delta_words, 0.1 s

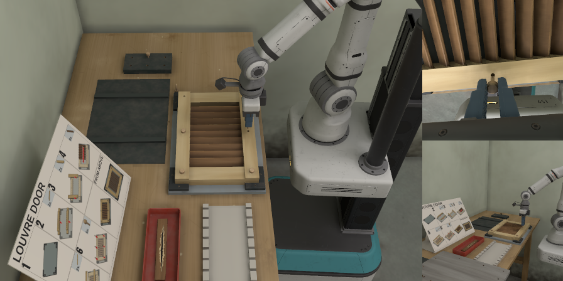R 110 1095 1031, 0 100 0, 0 0 100, 13. Base. Camera 1175, 0 75 66, 100 0 0

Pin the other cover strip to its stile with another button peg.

R right 1 down 3 tipleft 1 close 13 B500500500
